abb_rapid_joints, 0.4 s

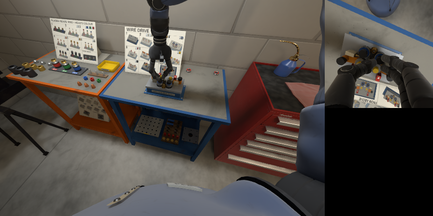R joints 125 21 -119 109 -65 26 86, 707 -39 127, 0 0 -100, 2 100 0, 10, tips 0 -17 176, 15 15 178, -15 15 178. Torso joints 605. Base. Camera 133 -9 535, 63 -4 -77, -7 -100 0
MoveAbsJ [125.0,21.4,-118.8,109.3,-65.4,25.7,86.4], vmax, fine, tool0;
g_MoveTo 9.6;
Set_thumb [0.0,-16.8,176.4];
Set_index [15.2,15.4,178.0];
Set_middle [-15.2,15.2,178.2];
Set_torso [604.8];
Set_base [0.0,0.0,0.0];

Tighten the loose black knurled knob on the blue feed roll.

MoveAbsJ [127.9,19.6,-123.2,109.4,-60.6,27.2,41.0], vmax, fine, tool0;
g_MoveTo 9.1;
Set_thumb [0.0,-16.4,176.3];
Set_index [15.2,15.4,177.3];
Set_middle [-15.2,15.4,177.5];
Set_torso [605.8];
